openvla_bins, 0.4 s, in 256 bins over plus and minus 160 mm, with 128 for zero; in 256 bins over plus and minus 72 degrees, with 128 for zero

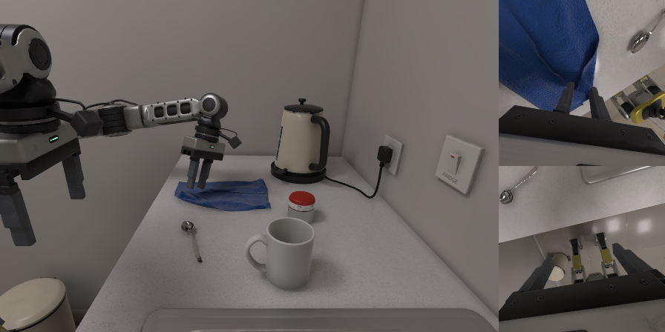R -278 64 404, -2 93 37, 2 37 -93, 110. L -141 48 753, -24 97 10, -58 -6 -81, 29. Camera 1275, 2 -93 -37

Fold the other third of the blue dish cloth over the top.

128 128 128 128 128 128 255 125 140 129 128 128 128 67
